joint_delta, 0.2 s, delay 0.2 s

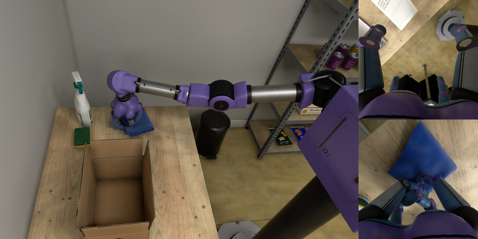R joints 65 19 28 48 -126 -73, 716 -501 25, -15 -3 -99, -19 98 0, 0, tips 0 23 144, 5 0 175, 0 -25 101, -40 0 179. L joints -1 137 118 -70 81 -93, 444 406 299, 0 0 -100, 0 -100 0, 195, tips 0 110 179, 110 0 179, 0 -110 179, -110 0 179. Camera 781 300 940, -24 -64 -73, -97 21 13

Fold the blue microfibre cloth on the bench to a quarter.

R388529695607471540501t500505494i500500500m500500509r500500500
